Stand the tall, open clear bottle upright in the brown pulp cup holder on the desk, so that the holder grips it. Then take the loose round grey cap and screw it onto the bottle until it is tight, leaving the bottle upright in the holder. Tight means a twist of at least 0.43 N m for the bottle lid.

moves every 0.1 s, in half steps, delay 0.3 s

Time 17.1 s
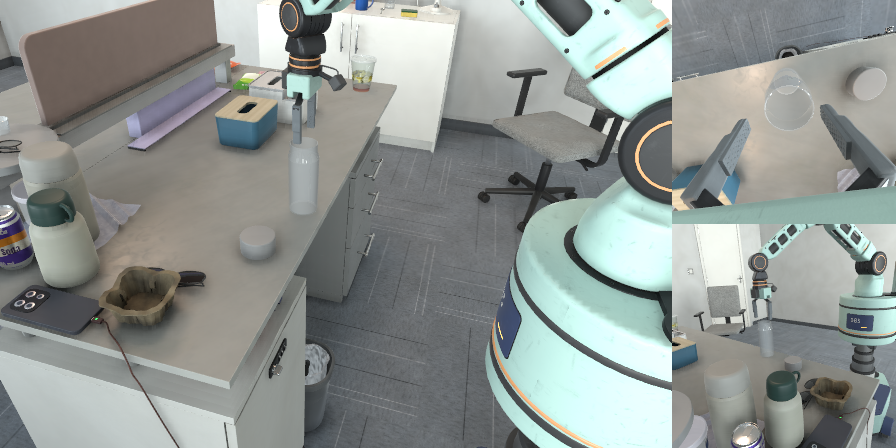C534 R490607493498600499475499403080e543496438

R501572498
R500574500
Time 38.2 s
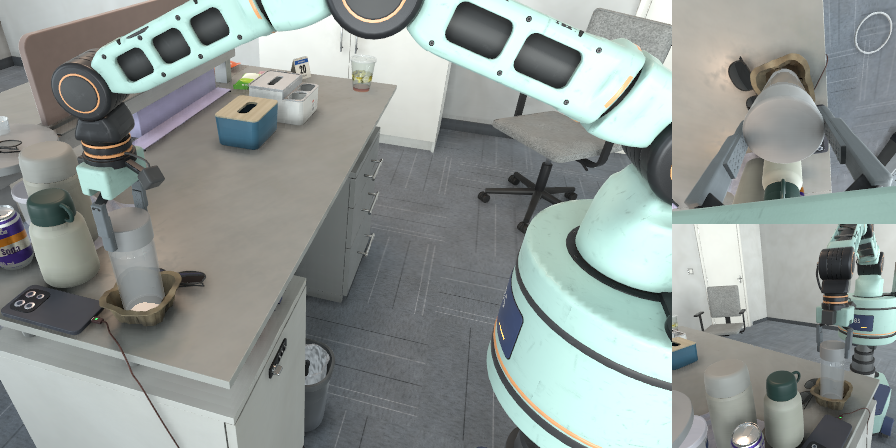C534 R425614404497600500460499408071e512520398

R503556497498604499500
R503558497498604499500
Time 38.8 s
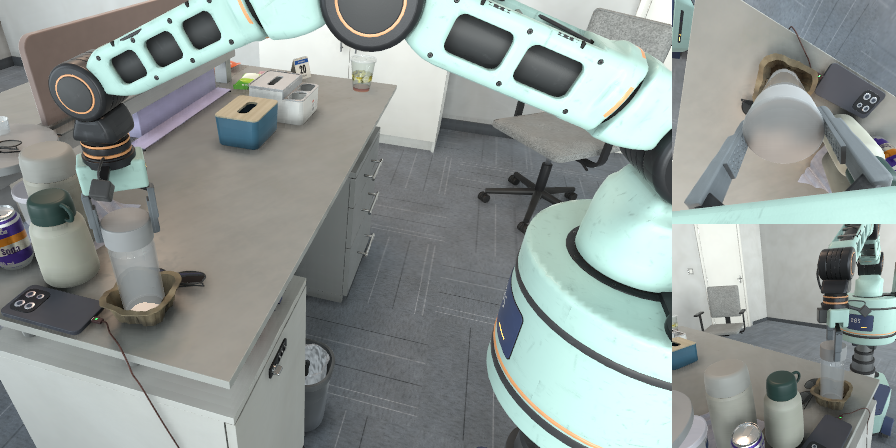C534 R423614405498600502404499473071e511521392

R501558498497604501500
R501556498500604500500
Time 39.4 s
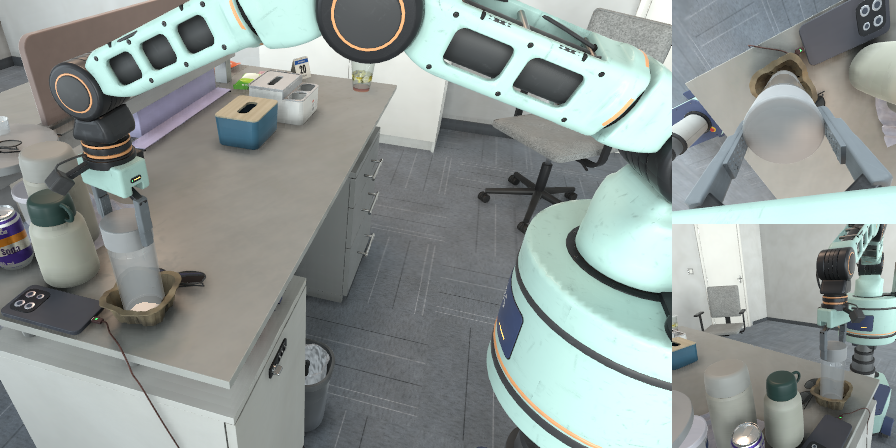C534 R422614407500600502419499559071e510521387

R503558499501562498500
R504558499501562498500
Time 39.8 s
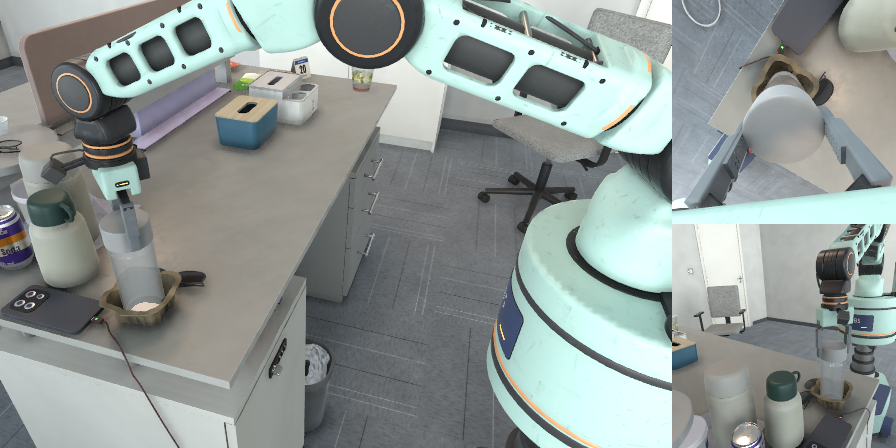C534 R422614408500600501450499586071e510522385

R504558501499558496500
R504558499499544496500
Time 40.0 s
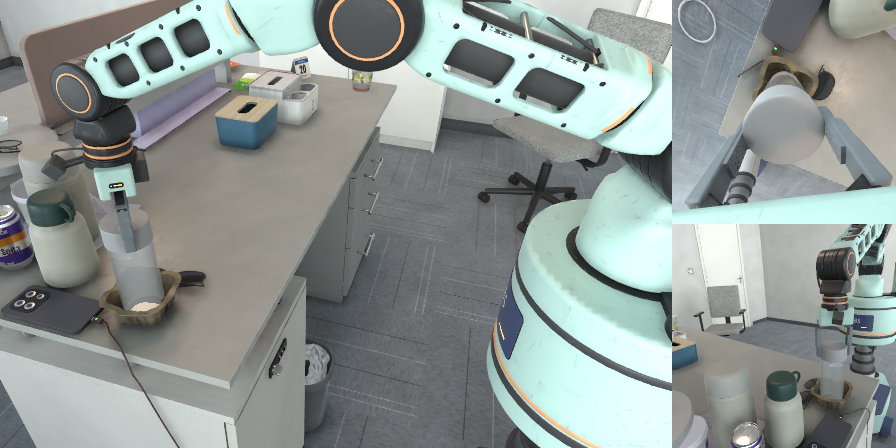C534 R422614408499600501464499593071e510522384

R504558499499534496500
R504558499501526496500
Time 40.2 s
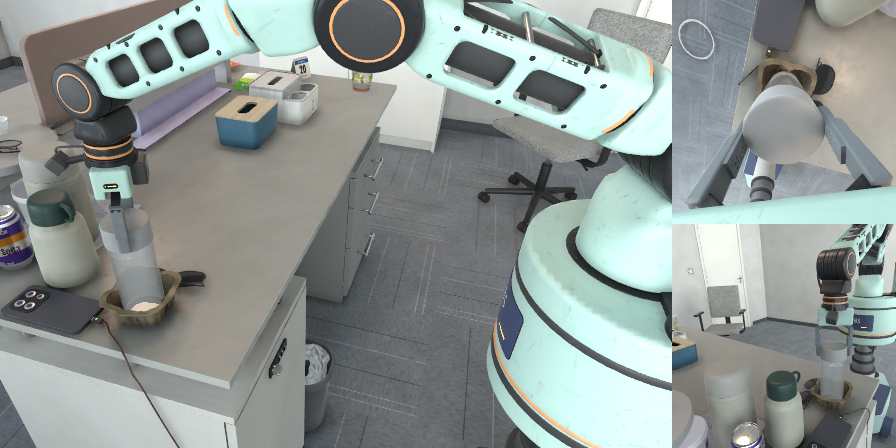C534 R422614409499600501481499598071e510522383

R496504501500496500500
hold
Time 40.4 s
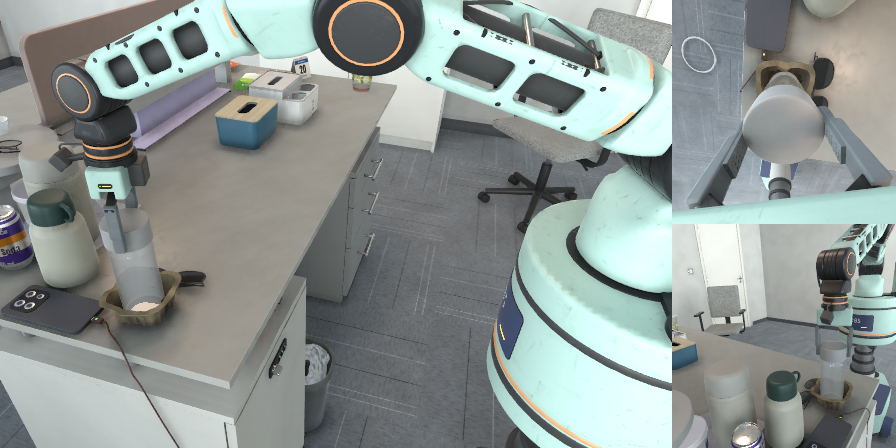C534 R423614409500600501493499600071e510522382

hold
hold
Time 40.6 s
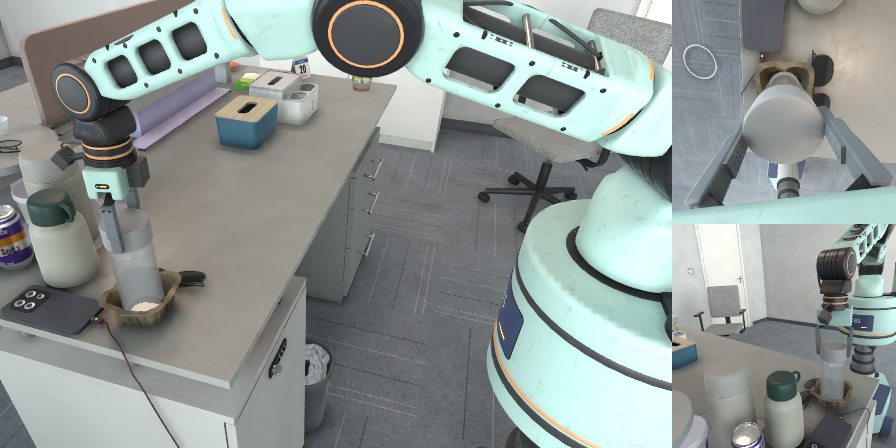C534 R423614409500600501499499600071e510522382

R498506499
R500500500500500500500
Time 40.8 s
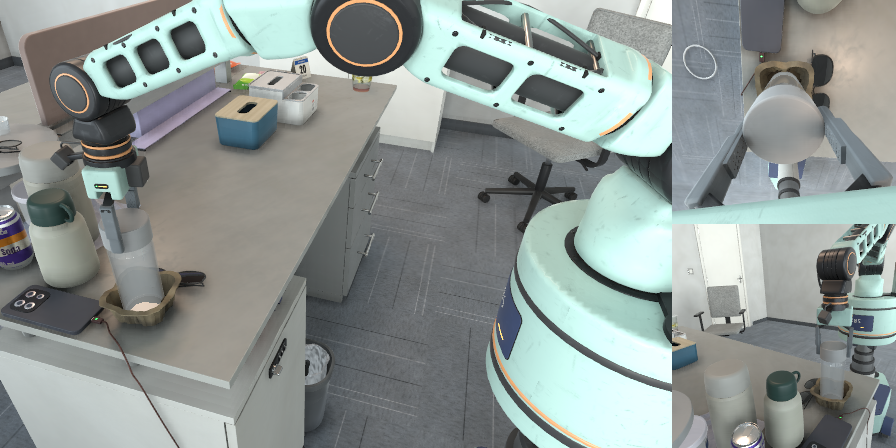C534 R422614409500600501494499600071e510522382

hold
hold
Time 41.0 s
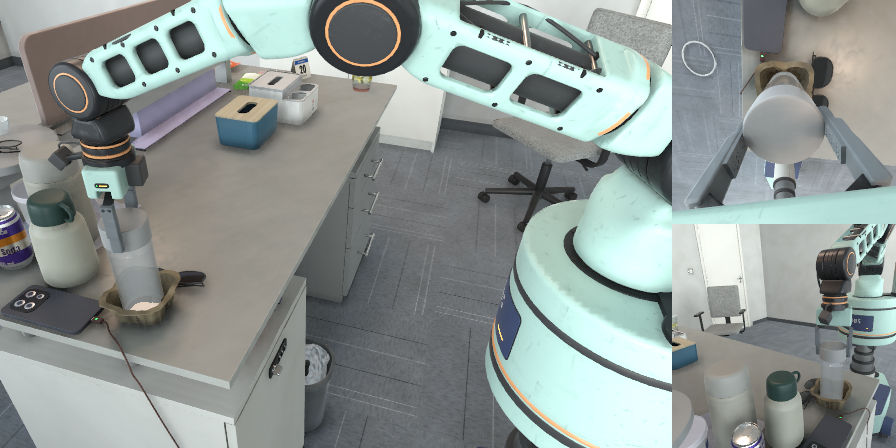C534 R422614409500600501493499600071e510522382

hold
R500500500500500500514
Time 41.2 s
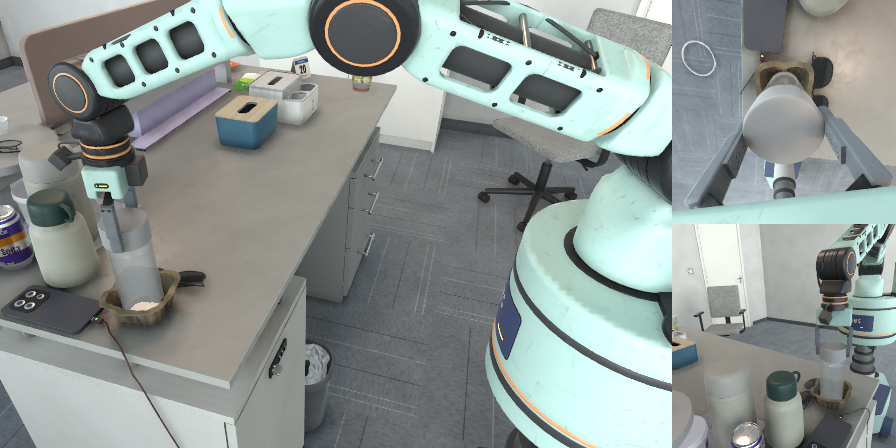C534 R422614409500600501493499600071e510522382

R500502500
R498504499
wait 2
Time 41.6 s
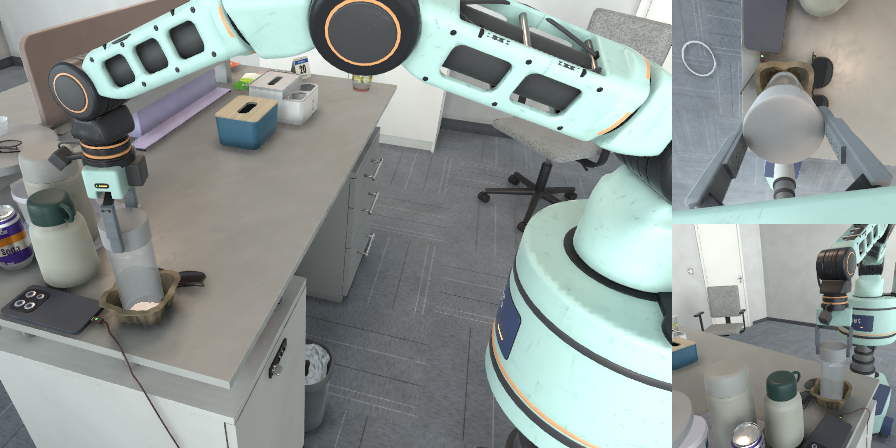C534 R422614409500600501493499600071e510522382

hold
hold
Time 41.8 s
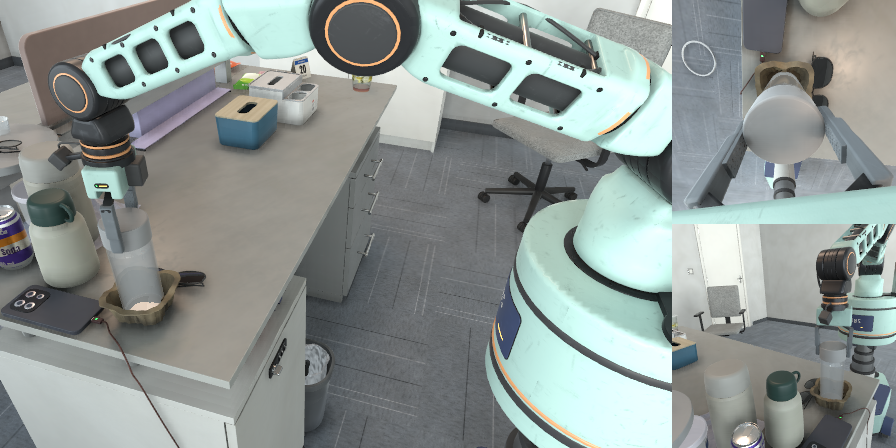C534 R422614409500600501493499600080e510522382

R500500500
hold
hold
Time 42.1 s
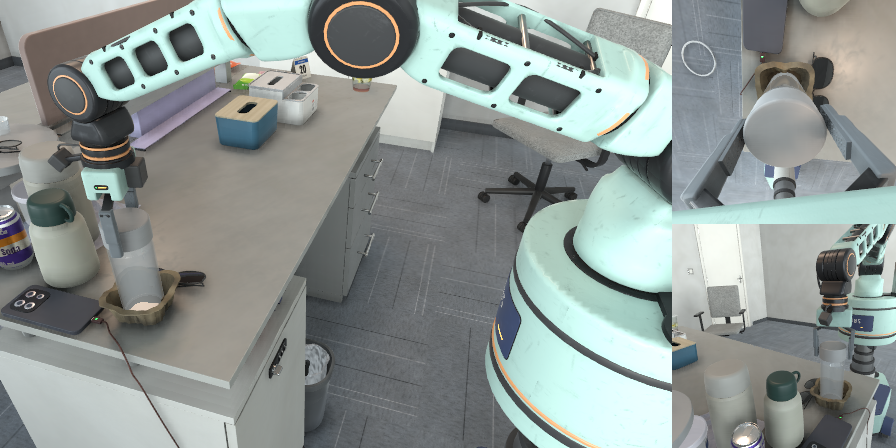C534 R422615409500600501493499600080e510522382

R502484501
R503466499
R502436501
R502416501
R501404503
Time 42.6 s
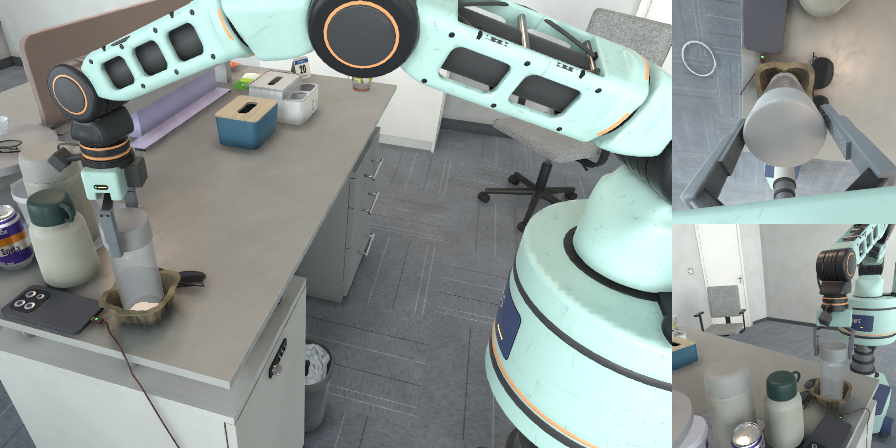C534 R422613409500600501493499600080e510521382

R502402501
R502416501
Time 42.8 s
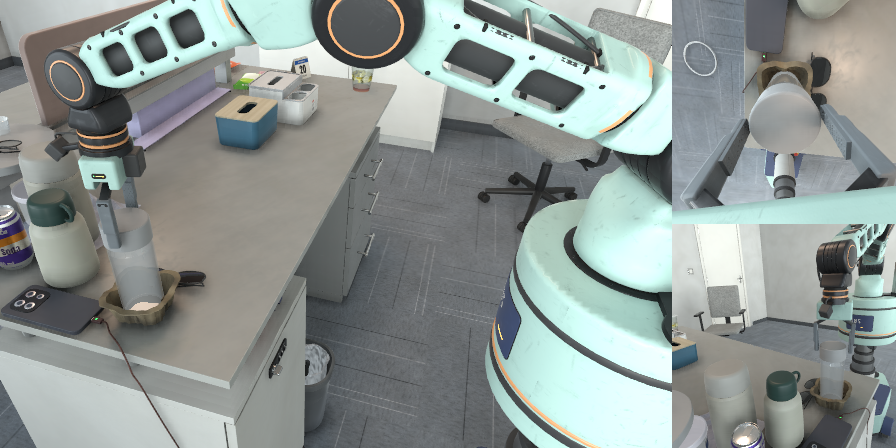C534 R422607409500600501493499600080e511518382

R502436501
R502462501
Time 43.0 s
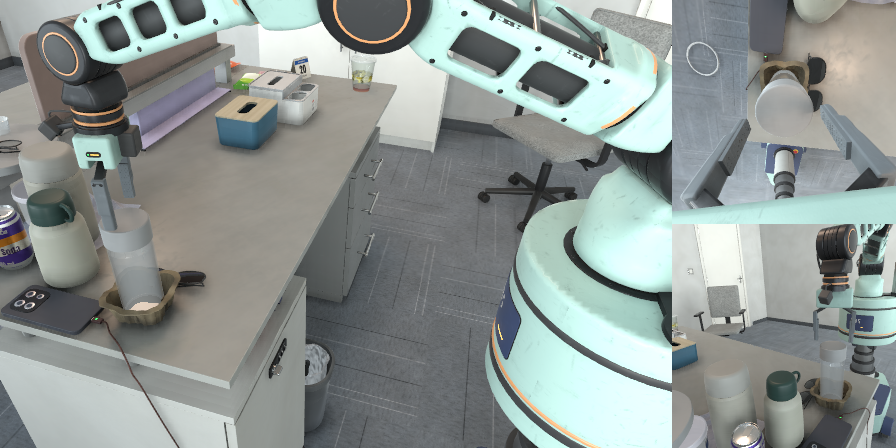C534 R422598409500600501493499600080e513514382

R500482500
R500494500
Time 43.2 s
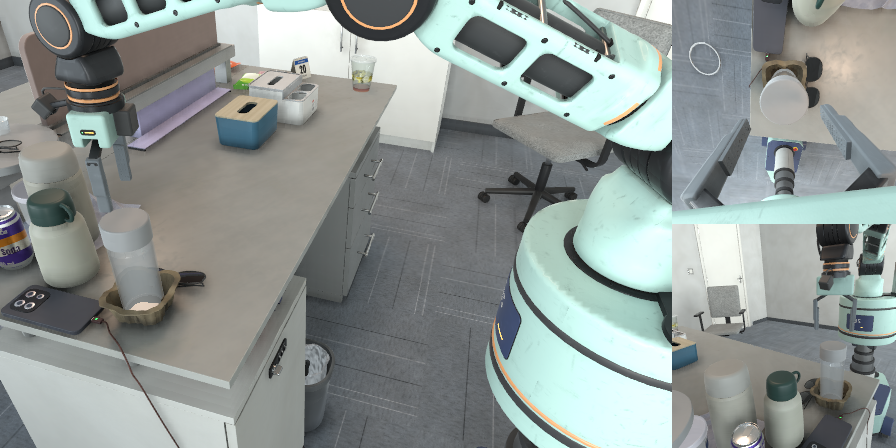C534 R422592409500600501493499600080e514512383

hold
hold
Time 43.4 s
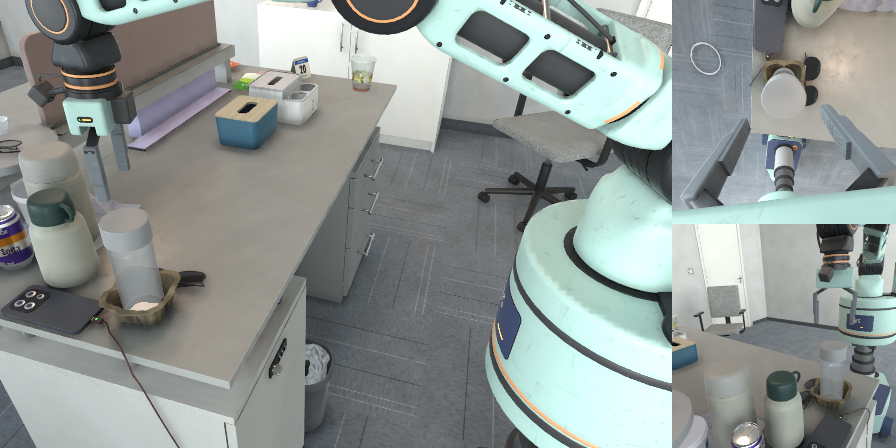C534 R422590409500600501493499600080e514511383

hold
hold
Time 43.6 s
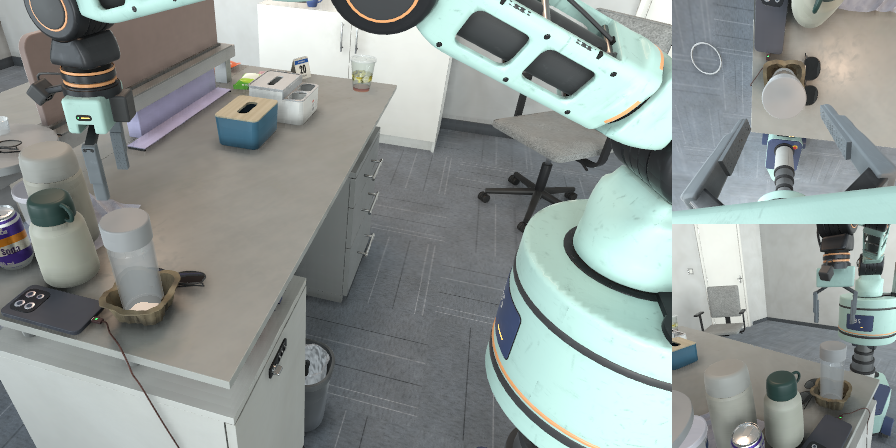C534 R422590409500600501493499600080e514512383

hold
hold
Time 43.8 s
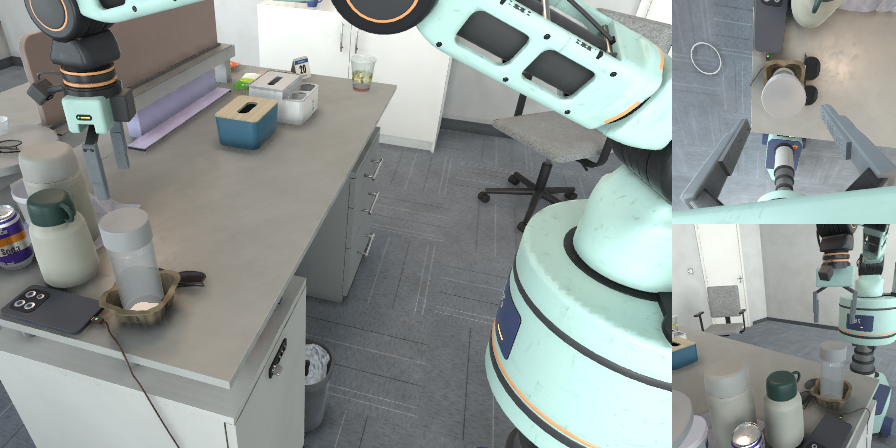C534 R422590410500600501493499600080e514512383

hold
hold
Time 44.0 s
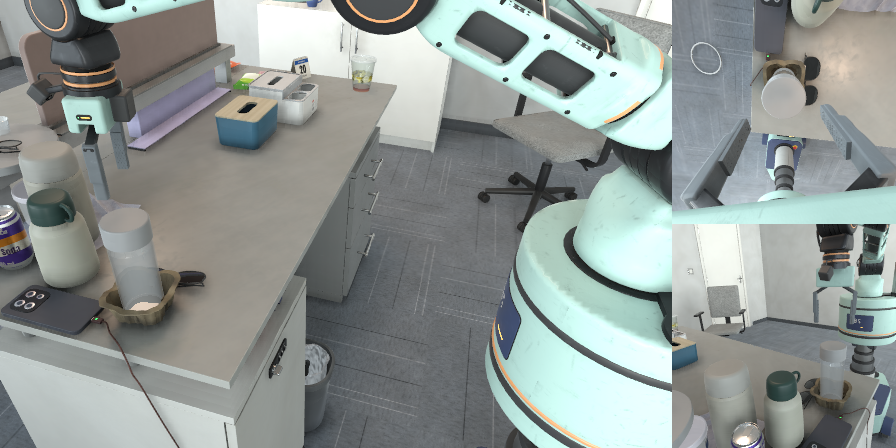C534 R422590410500600501493499600080e514512383

hold
hold
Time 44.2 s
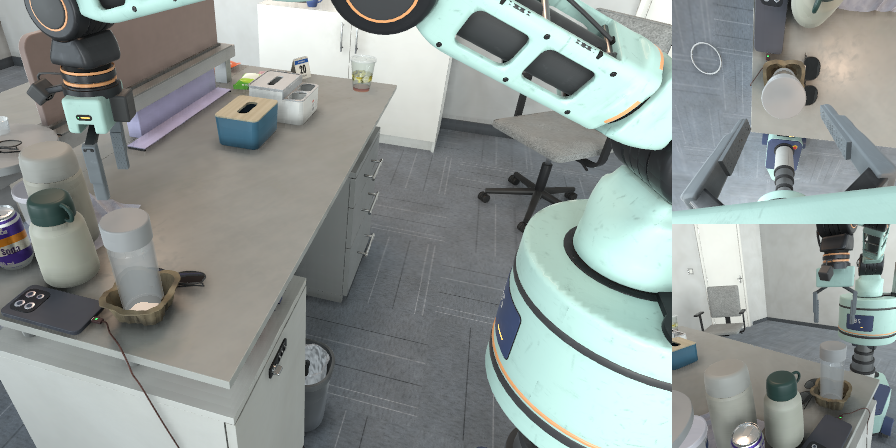C534 R422590410500600501493499600080e514512383

done
